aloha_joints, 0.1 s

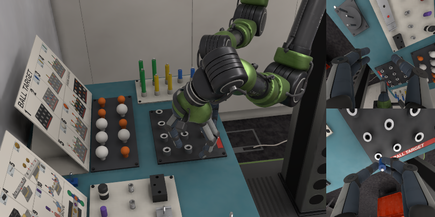R joints -57 24 81 9 -67 167, 397 288 89, 0 -1 -100, -35 -94 1, 5, tips 0 -11 144, 12 11 146, -12 12 146. L joints 42 22 106 41 -110 126, 489 502 207, 0 0 -100, 84 -54 0, 48, tips 0 33 146, 12 -32 147, -12 -32 147. Torso joints 697. Base. Camera 616 1215 843, -7 -81 -59, -99 12 -4
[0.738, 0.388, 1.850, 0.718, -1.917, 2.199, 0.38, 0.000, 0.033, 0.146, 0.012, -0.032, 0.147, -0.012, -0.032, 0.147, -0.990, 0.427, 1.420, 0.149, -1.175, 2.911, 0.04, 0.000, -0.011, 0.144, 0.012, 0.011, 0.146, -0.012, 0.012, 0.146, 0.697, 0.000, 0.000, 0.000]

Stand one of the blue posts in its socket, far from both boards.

[0.737, 0.387, 1.852, 0.718, -1.917, 2.200, 0.38, 0.000, 0.033, 0.146, 0.012, -0.032, 0.147, -0.012, -0.032, 0.147, -0.996, 0.433, 1.364, 0.158, -1.114, 2.903, 0.00, 0.000, -0.004, 0.142, 0.012, 0.005, 0.144, -0.012, 0.005, 0.144, 0.697, 0.000, 0.000, 0.000]
